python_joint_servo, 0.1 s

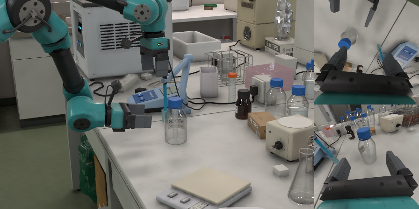R joints -26 61 104 29 -69 153, 711 21 896, 99 3 -12, 3 -100 0, 94. L joints -18 53 63 -20 71 -141, 763 96 1018, 0 -1 -100, -24 97 -1, 94. Camera 494 -1368 1389, 17 93 -31, 98 -19 -3
right.servo_j([-0.458, 1.057, 1.816, 0.501, -1.204, 2.662])
right.gripper.move(0.094)
left.servo_j([-0.316, 0.922, 1.098, -0.343, 1.247, -2.453])
left.gripper.move(0.094)

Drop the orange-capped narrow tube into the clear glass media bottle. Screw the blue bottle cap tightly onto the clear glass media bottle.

finish()
